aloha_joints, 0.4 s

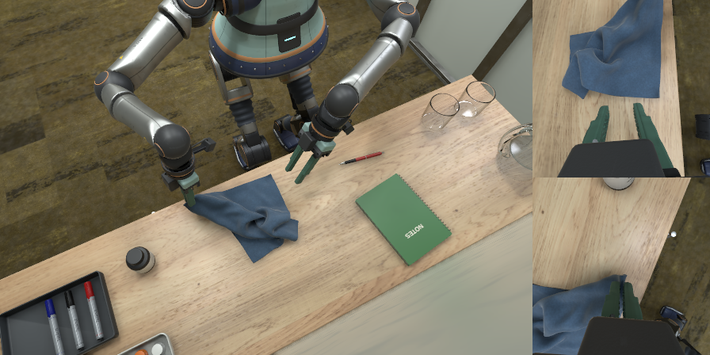R joints 54 66 -41 95 69 -104 95, 449 -440 816, 9 -12 -99, -97 -25 -6, 4. L joints 88 -5 -88 60 96 -62 -21, 504 -173 827, 10 -49 -87, -99 -12 -5, 32. Torso joints 202. Camera 828 -391 1592, -40 17 -90, 43 90 -2
[1.543, -0.081, -1.542, 1.049, 1.668, -1.076, -0.372, 0.40, 0.947, 1.150, -0.713, 1.664, 1.199, -1.819, 1.657, 0.05, 0.202]

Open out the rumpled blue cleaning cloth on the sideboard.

[1.546, -0.126, -1.563, 1.052, 1.645, -1.080, -0.317, 0.35, 0.947, 1.148, -0.714, 1.664, 1.198, -1.820, 1.658, 0.00, 0.202]
